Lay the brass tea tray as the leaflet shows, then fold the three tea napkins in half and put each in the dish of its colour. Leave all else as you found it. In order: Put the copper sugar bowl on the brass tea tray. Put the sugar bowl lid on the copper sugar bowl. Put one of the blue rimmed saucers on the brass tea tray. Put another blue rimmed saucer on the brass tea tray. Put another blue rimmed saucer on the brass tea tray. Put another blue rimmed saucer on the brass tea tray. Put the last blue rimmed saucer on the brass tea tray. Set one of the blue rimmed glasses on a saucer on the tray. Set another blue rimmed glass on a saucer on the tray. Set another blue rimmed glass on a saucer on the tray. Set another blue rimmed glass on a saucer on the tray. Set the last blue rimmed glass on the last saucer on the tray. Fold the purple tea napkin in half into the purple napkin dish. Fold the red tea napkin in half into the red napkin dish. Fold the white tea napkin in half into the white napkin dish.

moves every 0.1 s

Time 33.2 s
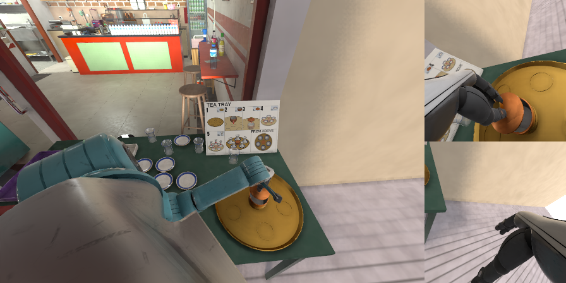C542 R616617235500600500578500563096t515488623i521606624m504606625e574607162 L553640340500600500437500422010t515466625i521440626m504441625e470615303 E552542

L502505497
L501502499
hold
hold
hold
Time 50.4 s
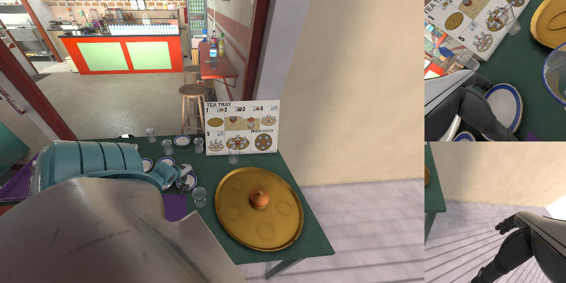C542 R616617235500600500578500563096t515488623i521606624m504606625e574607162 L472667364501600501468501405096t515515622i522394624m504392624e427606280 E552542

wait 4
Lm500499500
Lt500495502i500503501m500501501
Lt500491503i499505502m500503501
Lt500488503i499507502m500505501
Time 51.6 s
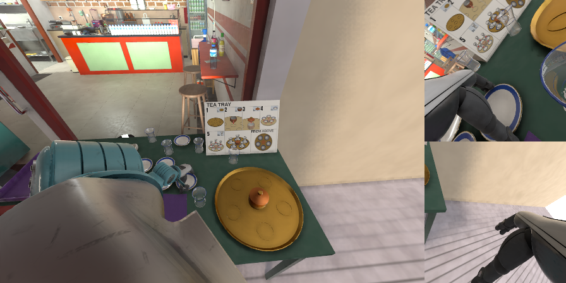C542 R616617235500600500578500563096t515488623i521606624m504606625e574607162 L472666364501600502468503405096t515512623i522397625m504397626e427606279 E552542

Li499506502
hold
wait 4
L499499500
L499497500
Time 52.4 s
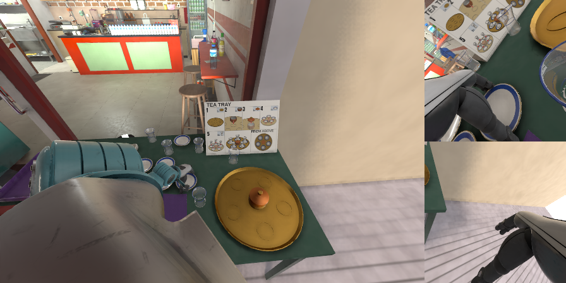C542 R616617235500600500578500563096t515488623i521606624m504606625e574607162 L472666364501600502468502405096t515511623i521396625m504397626e426606279 E552542

L499495500
L500493500t501487503i499510503m500504500
L500490500
L500489500
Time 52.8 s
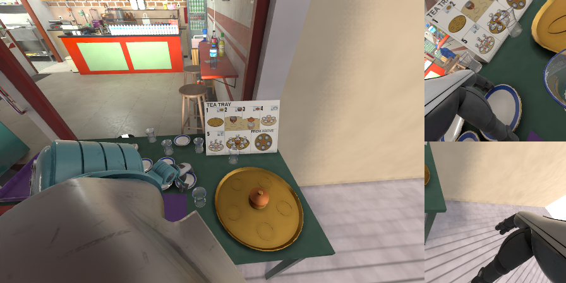C542 R616617235500600500578500563096t515488623i521606624m504606625e574607162 L471664364501600502468502405094t515508624i521398626m504399626e426605279 E552542

L500488500
L500489500t500493501i500505500m500502500
L500493501m500502500
Li500502500m500502500
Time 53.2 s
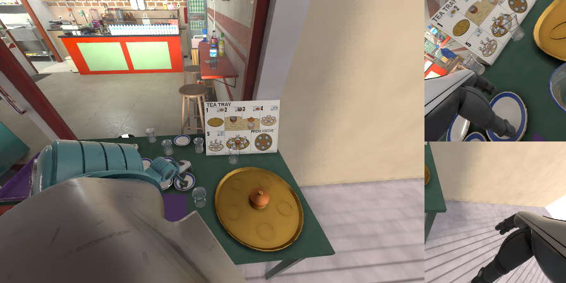C542 R616617235500600500578500563096t515488623i521606624m504606625e574607162 L471659364501600502468502405076t516496627i521408627m504402626e424604279 E552542

Lt499506498i501495498m500503500
Li501497498m500504499
hold
Lt500501499i500502500m500505500
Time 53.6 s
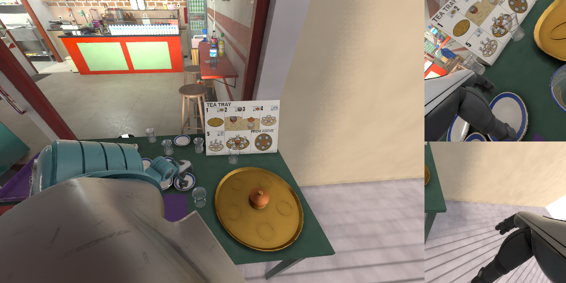C542 R616617235500600500578500563096t515488623i521606624m504606625e574607162 L471659364501600502468502405080t515501625i521406625m504406625e424604279 E552542

Lt500498499i500505500m500505500
Li500505500m500505500
Lt500496500i500504500m500505500
Lt500495500i500505500m500505500
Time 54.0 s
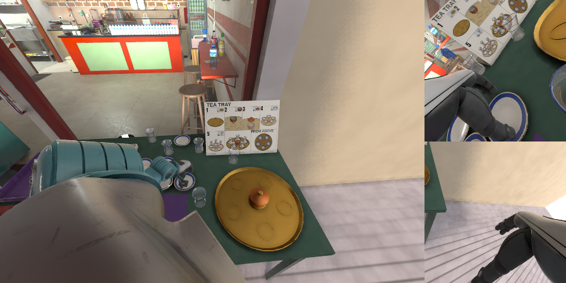C542 R616617235500600500578500563096t515488623i521606624m504606625e574607162 L471659364501600502468502405073t515499624i521411625m504412625e424604279 E552542

Lt500494500i500505500m500505500
Lt500495500m500505500
Lt500495500i500505500m500505500
Lt500495500i500505500m500505500
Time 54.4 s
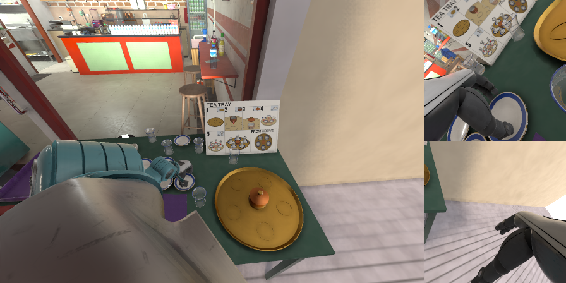C542 R616617235500600500578500563096t515488623i521606624m504606625e574607162 L471659364501600502468502405061t515493624i521416625m504418625e424604279 E552542

Lt500495500i500505500m500505500
Lt500495500i500505500m500505500
Lt500495500i500505500m500505500
Lt500496500i500505500m500505500
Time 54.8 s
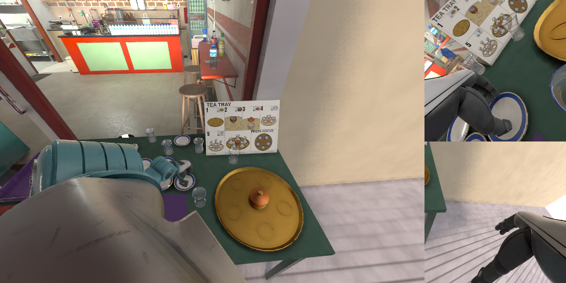C542 R616617235500600500578500563096t515488623i521606624m504606625e574607162 L471659364501600502468502405049t515487624i521422625m504424625e424604279 E552542

Lt500496500i500505500m500505500
Lt500496500i500505500m500505500
Lt500504500i500492500m500491500
Lt500511500i500485500m500484500
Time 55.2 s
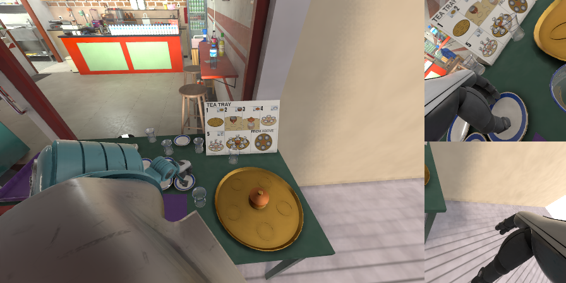C542 R616617235500600500578500563096t515488623i521606624m504606625e574607162 L471659364501600502468502405041t515483624i521426626m504428625e424604279 E552542

Lt500517500i500480500m500479500
Lt500519500i500481500m500480500
Lt500518499i500485500m500481500
Lt500518496i500483496m500482497
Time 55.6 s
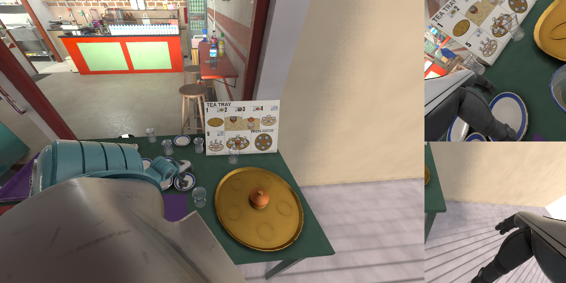C542 R616617235500600500578500563096t515488623i521606624m504606625e574607162 L471659364501600502468502405088t515505625i521401626m504402626e424604279 E552542

Lt500515494i500486494m500485495
Lt500511495m500490496
Lt500505497
Lt501502499
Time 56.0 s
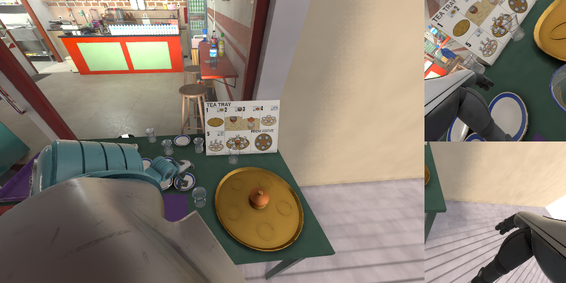C542 R616617235500600500578500563096t515488623i521606624m504606625e574607162 L471659364501600502468502405096t515519619i521388620m504387621e424604279 E552542

hold
hold
L497502499
L494505499t499500500
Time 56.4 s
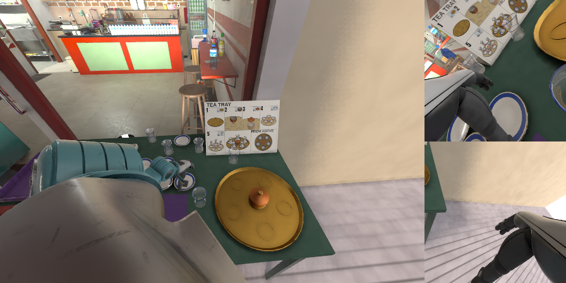C542 R616617235500600500578500563096t515488623i521606624m504606625e574607162 L471660364501600502468502405096t516520619i521387620m504386621e424604279 E552542

L492509499
L493511500
L496512500
L499512500
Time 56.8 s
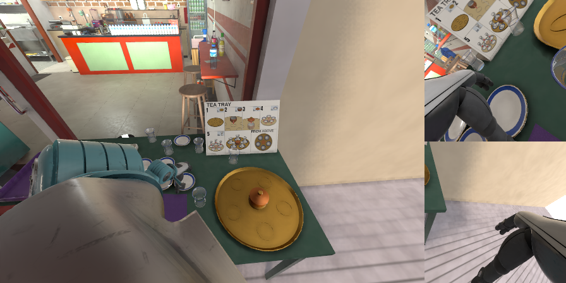C542 R616617235500600500578500563096t515488623i521606624m504606625e574607162 L468664364501600502468502405096t515519619i521387620m504386621e424604278 E552542

L500510500
L500507500
hold
hold
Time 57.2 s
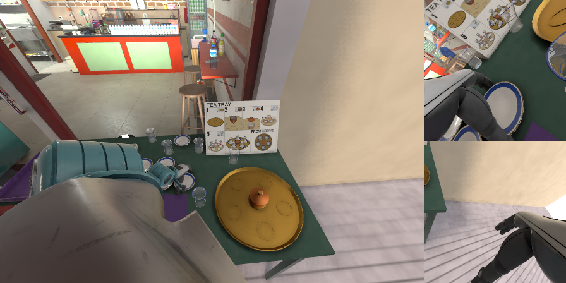C542 R616617235500600500578500563096t515488623i521606624m504606625e574607162 L468667364501600502468502405096t515519619i521387620m504386621e425605278 E552542

hold
L500500500t500495503i500504502m500505503
hold
Lt500495503i500503502m500505503
Lt500495502i500502502m500505502
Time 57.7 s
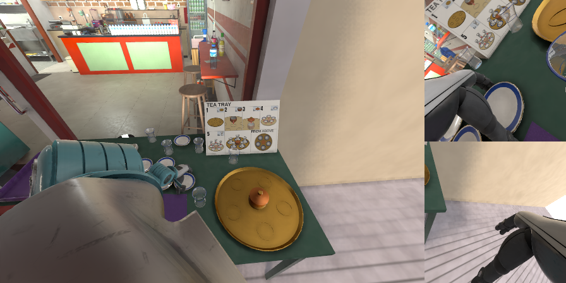C542 R616617235500600500578500563096t515488623i521606624m504606625e574607162 L468667364501600502468502405096t515515622i521391622m504391624e425605278 E552542

Lt500494502i500503502m500505501
Li500505503m500505501
Lt500501499i500506502m500505500
Lt500502499i500501500m500506500
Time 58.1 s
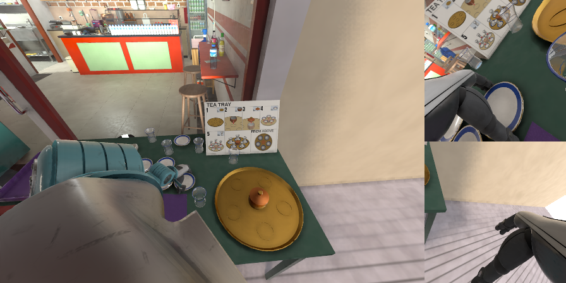C542 R616617235500600500578500563096t515488623i521606624m504606625e574607162 L468667364501600502468502405096t515512623i521393624m504396625e425605278 E552542

Lm500505500
Lt500501500i500497499m500506500
Lm500506500
Lm500506500
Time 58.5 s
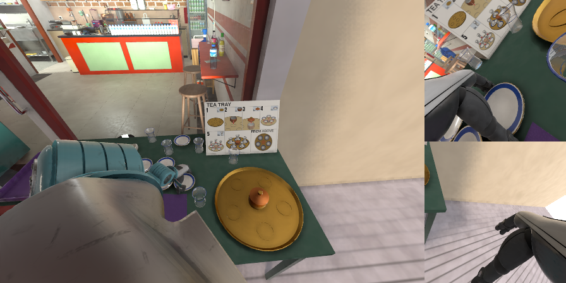C542 R616617235500600500578500563096t515488623i521606624m504606625e574607162 L468667364501600502468502405096t515515622i521394624m504402625e425605278 E552542

Lm500506501
Lm500506501
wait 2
Lt500493502i500505502m500501500
Lt500484504i500511503m500505500
Lt500475505i499516504m500508500
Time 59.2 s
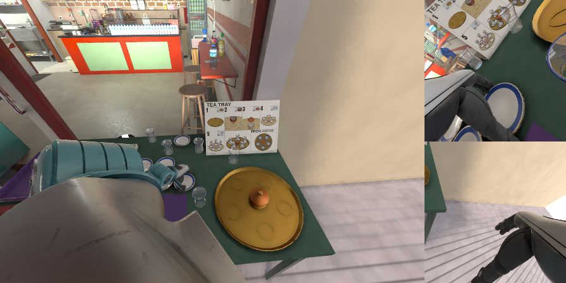C542 R616617235500600500578500563096t515488623i521606624m504606625e574607162 L468667364501600502468503405096t515513623i521396625m504404625e425605278 E552542

Lt500475505i499515504m500510500
Lt500472505i499519504m500515499
hold
hold
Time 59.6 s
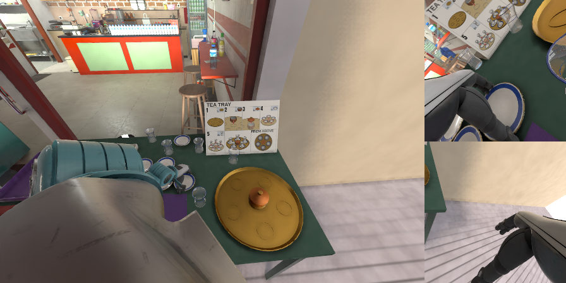C542 R616617235500600500578500563096t515488623i521606624m504606625e574607162 L469666364501600502468502405095t515512623i521397625m504407625e425605279 E552542

Li500518503m500512499
hold
hold
L499501500
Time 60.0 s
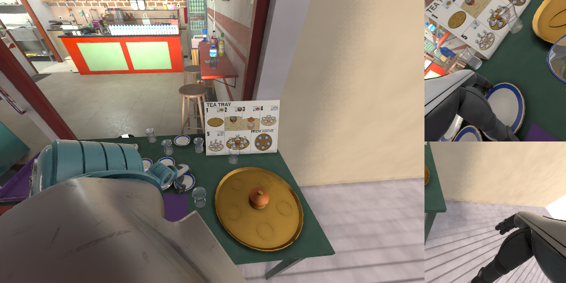C542 R616617235500600500578500563096t515488623i521606624m504606625e574607162 L469666364501600502468502405094t515512623i521399625m504407625e424605279 E552542

L499500500
L500499500
L500498500
L500497500
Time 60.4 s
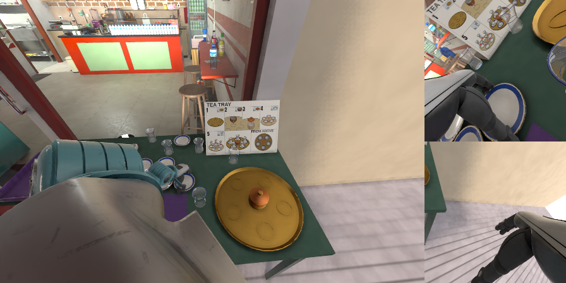C542 R616617235500600500578500563096t515488623i521606624m504606625e574607162 L469666364501600502468502405093t515512623i521399625m504408625e424604278 E552542

hold
L499499501
hold
hold
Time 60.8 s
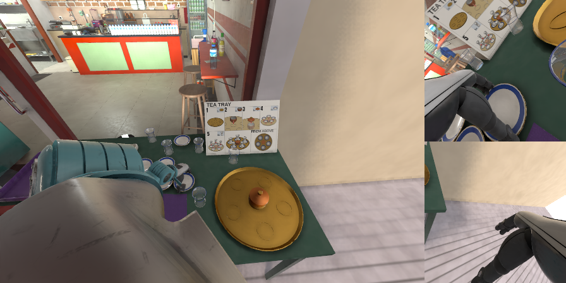C542 R616617235500600500578500563096t515488623i521606624m504606625e574607162 L468665364501600502469502405092t515511623i521400626m504408625e424604279 E552542

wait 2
L500502500
L500504500t498473504i501514503m500510500
L500505500
L500505500
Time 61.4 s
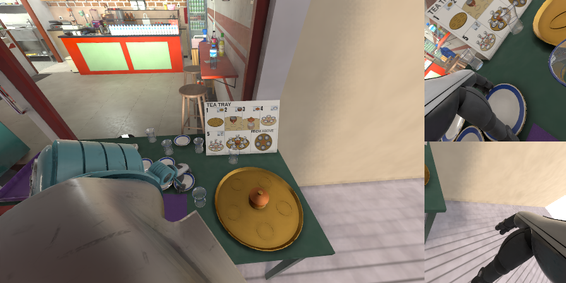C542 R616617235500600500578500563096t515488623i521606624m504606625e574607162 L469665364501600502468502405092t515511623i521400626m505409625e424604279 E552542

hold
L499505500
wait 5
Lt501472504i499513502
hold
hold
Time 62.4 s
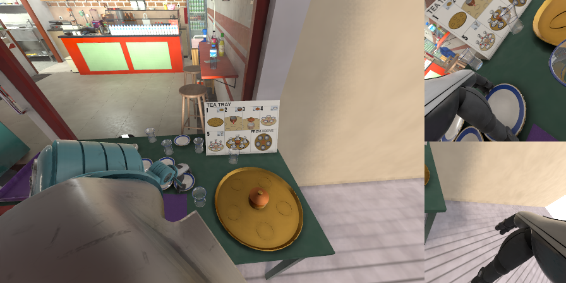C542 R616617235500600500578500563096t515488623i521606624m504606625e574607162 L469666364501600501468502405092t515512623i521400626m505409625e424604279 E552542

hold
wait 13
L499502499
L499499499
L499497499
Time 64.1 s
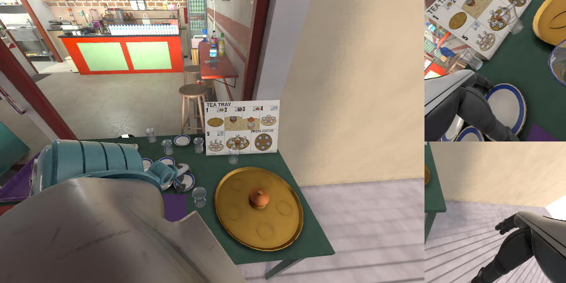C542 R616617235500600500578500563096t515488623i521606624m504606625e574607162 L469665364501600501468502405091t515511623i521400626m505409625e424604279 E552542

L499496500
L500495500
L501496500
Lt501478501i500514501m500506499
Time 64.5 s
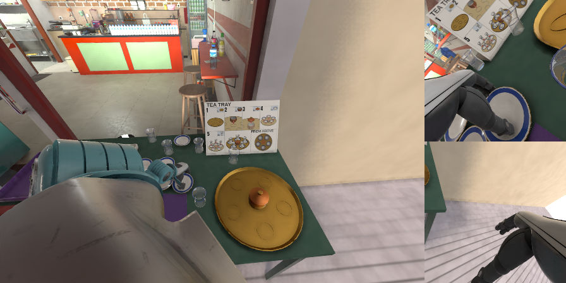C542 R616617235500600500578500563096t515488623i521606624m504606625e574607162 L468663364501600502468502405060t515489627i521411628m504417625e424604278 E552542

Lt501489499i500509499m500505499
Lt501492498i500508499
Lt500495498i500505499m500504500
Lt501482493i500519495m500519498
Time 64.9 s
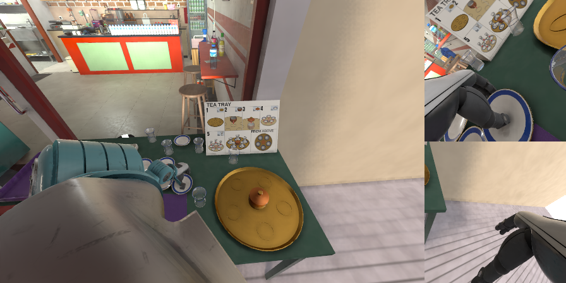C542 R616617235500600500578500563096t515488623i521606624m504606625e574607162 L469663364501600502468502405040t516477625i521420627m504422624e424604278 E552542

Lt501479493i500522495m500523498
Lt501483494
L499501500i500512497m500511498
Lt500492498i500510498m500510498
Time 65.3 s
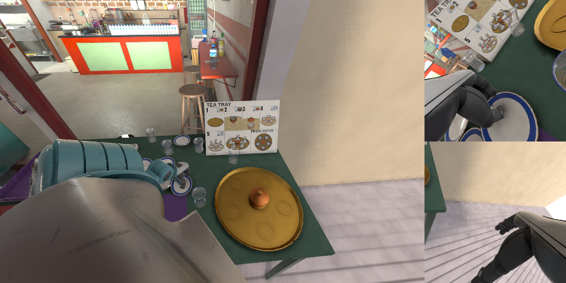C542 R616617235500600500578500563096t515488623i521606624m504606625e574607162 L469663364501600502468502405007t517461620i521437623m504440624e423604279 E552542

Li500509498
L499503498t500493498i499509498m500509497
Lt500491497i499511497m500510496
Lt501491497i499511497m501511496
